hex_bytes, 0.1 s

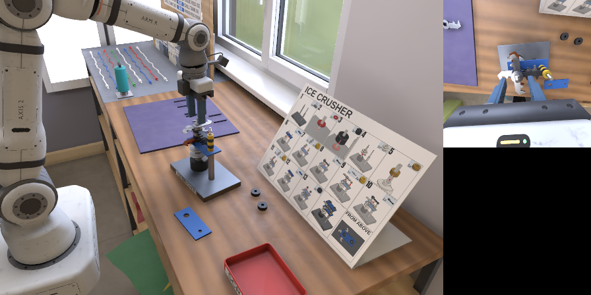R -71 444 851, 1 100 1, 57 0 -82, 43. Camera 643, 0 54 84, 100 0 0

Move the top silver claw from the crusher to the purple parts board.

7FC7FE8528008008009C9
